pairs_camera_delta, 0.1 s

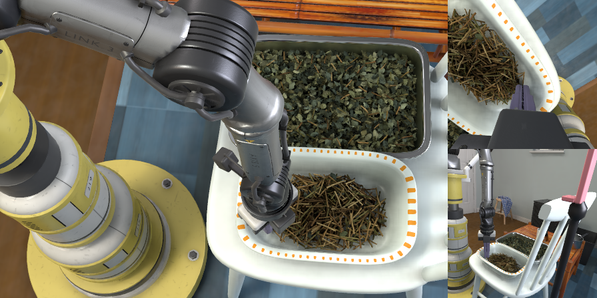R 72 119 1021, 9 36 93, -76 63 -17, 1. Camera 1494, -9 -36 -93

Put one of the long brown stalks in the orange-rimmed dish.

position x=+0 y=+6 z=+12 rotation rx=+0.0 ry=+0.1 rz=+0.0 grip=-1
